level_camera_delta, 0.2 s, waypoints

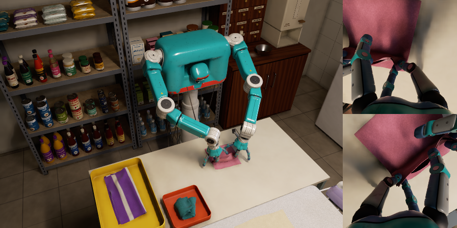R 227 1258 1085, 16 98 11, 42 4 -91, 0, tips 0 -3 125, 76 0 122, 0 9 128, -75 0 122. L 354 1261 1123, -16 99 5, 37 2 93, 0, tips 0 2 124, 75 0 122, 0 -9 128, -75 0 122. Base. Camera 1307, -1 64 76, 100 2 0

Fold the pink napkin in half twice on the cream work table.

R502506495496502505500t500514492i500500500m500478488r499500500 L501506496497498496501t500489494i501500500m500522488r499500500
